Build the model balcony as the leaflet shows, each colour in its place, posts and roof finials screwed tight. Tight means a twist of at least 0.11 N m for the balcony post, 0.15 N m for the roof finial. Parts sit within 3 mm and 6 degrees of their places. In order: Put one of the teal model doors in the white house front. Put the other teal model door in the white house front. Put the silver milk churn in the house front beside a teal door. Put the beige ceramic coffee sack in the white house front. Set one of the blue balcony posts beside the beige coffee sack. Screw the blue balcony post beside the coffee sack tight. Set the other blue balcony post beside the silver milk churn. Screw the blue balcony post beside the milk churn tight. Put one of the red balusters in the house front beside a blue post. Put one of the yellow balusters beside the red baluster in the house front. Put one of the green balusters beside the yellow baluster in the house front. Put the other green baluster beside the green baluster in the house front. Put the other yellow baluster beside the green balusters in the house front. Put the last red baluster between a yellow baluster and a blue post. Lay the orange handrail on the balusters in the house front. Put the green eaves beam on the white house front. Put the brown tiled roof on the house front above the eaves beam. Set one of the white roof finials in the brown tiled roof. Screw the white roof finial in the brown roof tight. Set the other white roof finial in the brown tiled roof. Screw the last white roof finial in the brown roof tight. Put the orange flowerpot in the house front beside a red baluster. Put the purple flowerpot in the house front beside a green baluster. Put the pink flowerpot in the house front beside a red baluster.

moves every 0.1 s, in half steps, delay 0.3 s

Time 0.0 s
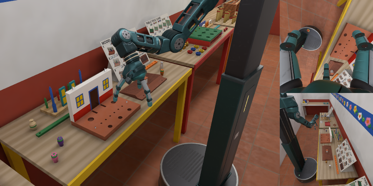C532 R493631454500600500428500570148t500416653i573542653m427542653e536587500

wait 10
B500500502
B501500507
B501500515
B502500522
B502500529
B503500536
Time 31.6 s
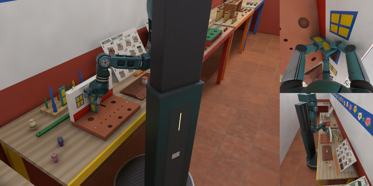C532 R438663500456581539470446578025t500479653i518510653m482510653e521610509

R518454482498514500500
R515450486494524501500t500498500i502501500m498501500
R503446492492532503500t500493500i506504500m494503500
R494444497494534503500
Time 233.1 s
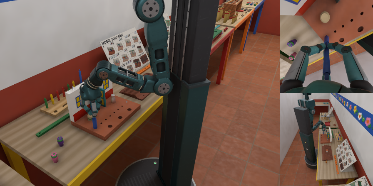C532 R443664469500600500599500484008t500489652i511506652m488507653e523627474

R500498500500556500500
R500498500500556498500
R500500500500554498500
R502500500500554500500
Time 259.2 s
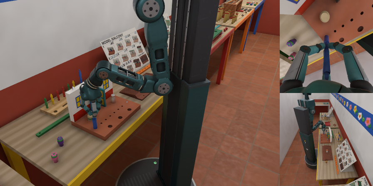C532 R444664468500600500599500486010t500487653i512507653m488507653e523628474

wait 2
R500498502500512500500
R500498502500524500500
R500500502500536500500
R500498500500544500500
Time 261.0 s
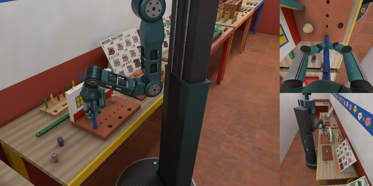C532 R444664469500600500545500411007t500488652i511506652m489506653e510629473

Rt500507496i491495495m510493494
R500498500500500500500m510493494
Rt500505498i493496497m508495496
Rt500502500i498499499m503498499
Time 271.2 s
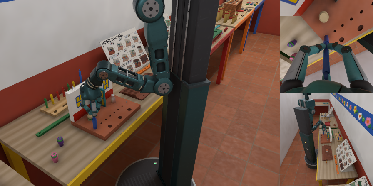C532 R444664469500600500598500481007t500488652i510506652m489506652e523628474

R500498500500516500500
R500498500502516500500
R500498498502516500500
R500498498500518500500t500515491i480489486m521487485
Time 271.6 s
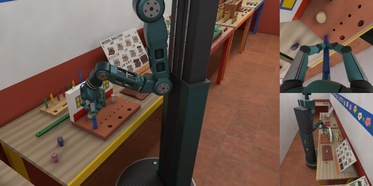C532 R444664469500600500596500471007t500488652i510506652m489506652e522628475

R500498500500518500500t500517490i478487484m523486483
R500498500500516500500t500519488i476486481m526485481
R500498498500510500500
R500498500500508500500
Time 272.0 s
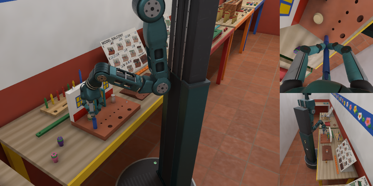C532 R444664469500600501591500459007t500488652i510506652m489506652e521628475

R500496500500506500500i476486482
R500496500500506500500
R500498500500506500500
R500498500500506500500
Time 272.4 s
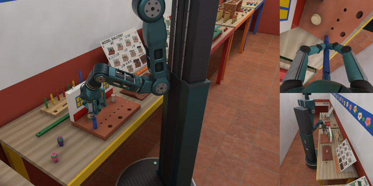C532 R444664469500600500586500450006t500489651i509505652m490506652e519628475

R500496500500506500500
R500496500500506500500
R500498500500506500500
R500500500500500500500
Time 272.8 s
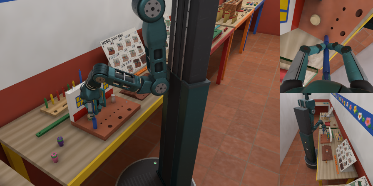C532 R444664469500600500585500447006t500489651i509505652m490506652e519628475

hold
hold
hold
hold
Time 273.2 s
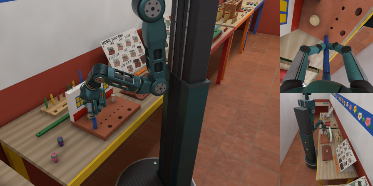C532 R444664469500600500583500445006t500489651i509505652m490506652e519628475

R500500500500504500500
R500500500500508500500t500523485i471483476m530482475
R500500500500510500500t500524485i470483475m531482474
R500498500500510500500t500524484i470483474
R500498500500510500500
R500500500500510500500
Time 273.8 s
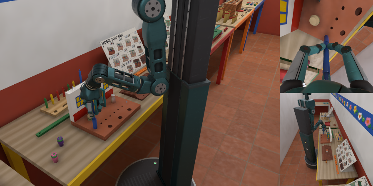C532 R444664469500600500582500443006t500489651i509505652m490506652e518628475

R500500500500510500500
R500498500500510500500
R500498500500510500500
R500498500500510500500
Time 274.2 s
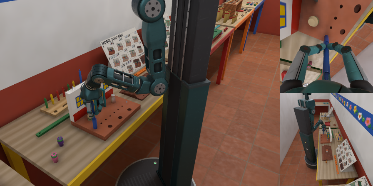C532 R444664469500600500579500438006t500489651i509505651m490506652e517628475

R500498500502508500500
R500498500502506500500
R500500500500504500500
R500500500500504500500
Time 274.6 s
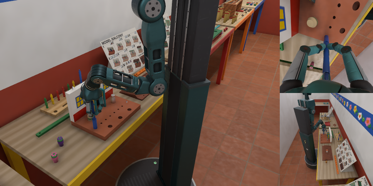C532 R444664469500600500574500432006t500489651i509505651m490506652e516629475

R500498500500504500500
R500498500500504500500
R500500500500506500500
hold
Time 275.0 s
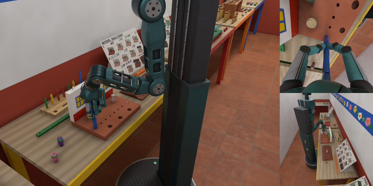C532 R444664469500600500572500431006t500489651i509505651m490506652e516629475

R500498500500504500500
R500498500500504500500
R500500500500504500500
R500498500500506500500
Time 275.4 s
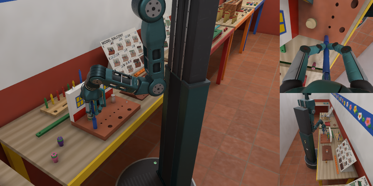C532 R444664469500600500570500429006t500489651i509505651m490506652e515629475

R500498500500508500500
R500498500500508500500
R500498500500510500500
R500500500500510500500
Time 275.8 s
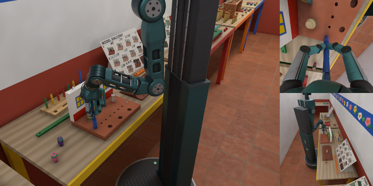C532 R444664469500600500568500427006t500489651i509505651m490506652e515629475

R500500500500510500500
R500500500500512500500
R500500500500512500500
R500500500500510500500
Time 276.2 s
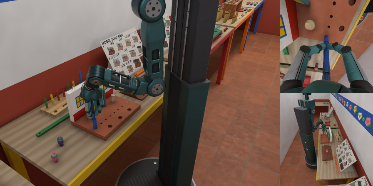C532 R444664469500600500564500423006t500489651i509505651m490506652e514629475

R500500500500500500500
hold
hold
hold
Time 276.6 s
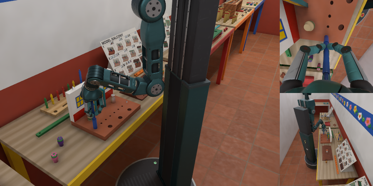C532 R444664469500600500558500418006t500489651i509505651m489506652e513629474

hold
Rt500523485i471484476m530482475
Rt500512494i485492490m516490490
Rt500499500i499500500m501500500
Ri501500500m499500500
Rt500499500i501501500m499501500
Rt500499499i501501499m499501499
Rt500497499i502501499m498501499
Rt500489500i509505500m491505500
Rt500488501i512507501m490506500
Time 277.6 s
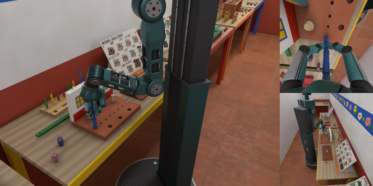C532 R444664469500600500559500419010t500486652i511506652m488507653e513629474

Rt500492501i509505501
Rt500497501m496502500
hold
hold
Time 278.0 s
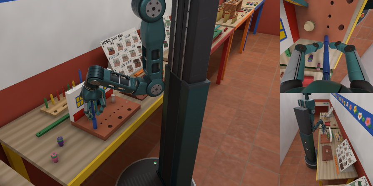C532 R444664469500600500559500419027t500477652i518510652m481511652e513629474

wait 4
R500502500
hold
hold
R500498500
R500490500500496500500
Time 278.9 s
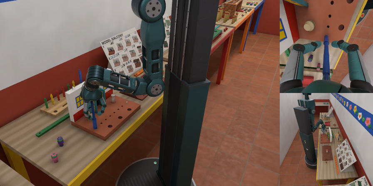C532 R444665469500600500559500419035t500474653i522513652m477513652e513629474

R500482500502494502500
R502468500502490504500
R502454500504484504500
R502442500507478505500
R500432500507476507500
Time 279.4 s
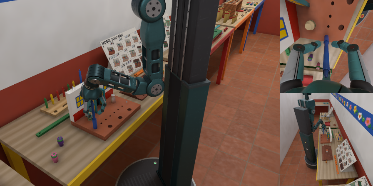C532 R444663469499600500561501421035t500474653i522513652m477513652e513629474

R498426502505478506500
R494426505502484502500
R484442524500504496500
R472462543497522490500
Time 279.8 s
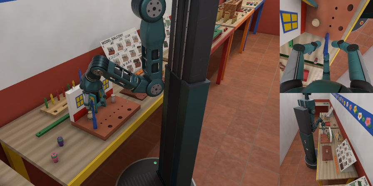C532 R444652469495600504570506429035t500474653i522513652m477513652e512629474

R464480560499528492500
R461488570502528496500
R463490576504526498500
R468492578506522497500
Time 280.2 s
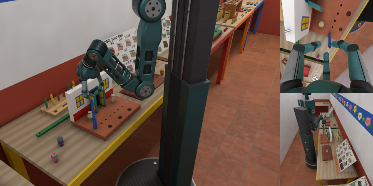C532 R441637474496600504571505430035t500474653i522513652m477513652e499629470

R470496577508520499500
R470500577508518499500
R471502577506518501500
R471502577504516502500
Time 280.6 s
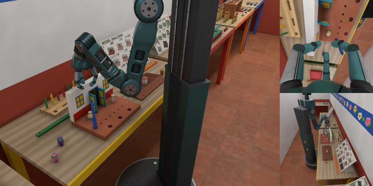C532 R433635490501600505557504418035t500474653i522513652m477513652e487627472

R471500575504516502500
R473500575504516502500
R473500577502514502500
R471500577500514502500
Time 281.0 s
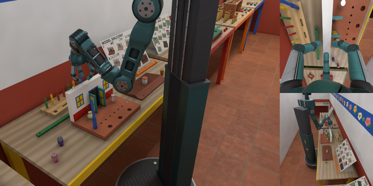C532 R427635507502600509545507411035t500474653i522513652m477513652e480625477

R473502577500514504500
R475506577500514504500
R476506579498516504500
R476506581496516504500
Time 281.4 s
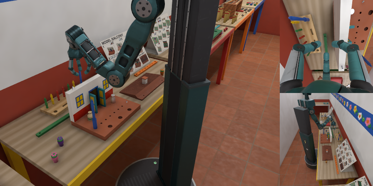C532 R421635524502600509534508406035t500474653i522513652m477513652e473622484

R476510581497518506500
R475516577494520505500
R481528568492522503500
R483542556492522501500
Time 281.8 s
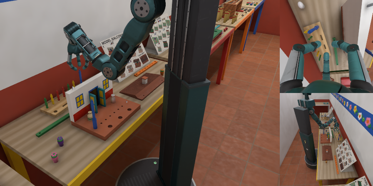C532 R416637539501600507525507403035t500474653i522513652m477513652e467617494

R491562531496516500500
R497578508500508500500
R498580496500504500500
R497574494
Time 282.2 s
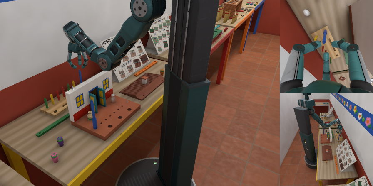C532 R411643556500600501507501400035t500474653i522513652m477513652e462610503

R500564496
R502552498
R500536500
R502524500
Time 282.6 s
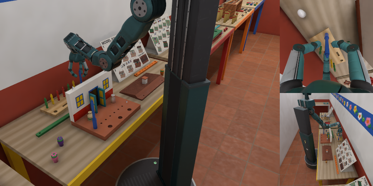C532 R410660557500600500503500400035t500474653i522513652m477513652e463611502

R502512500
hold
hold
Rt500503500i498499500m502499500
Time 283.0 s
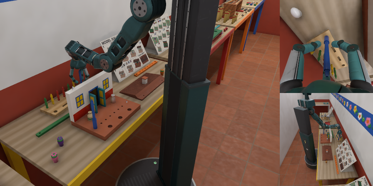C532 R410668557500600500503500400035t500474653i522513652m477513652e464612502

Rt500505500i496498500m504498500
Rt500505500
Rt500505500i496498500m504498500
Rt500505500i496498500m504498500
Rt500505500i496498500m504498500
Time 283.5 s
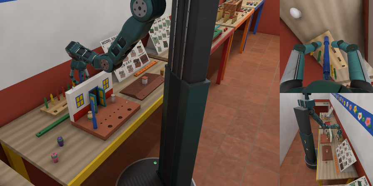C532 R410669557500600500503500400031t500477653i521512652m479512652e465612501

Rt500505500i496498500m504498500
Rt500505500i496498500m504498500
Rt500505500i496498500m504498500
Rt500505500i496498500m504498500
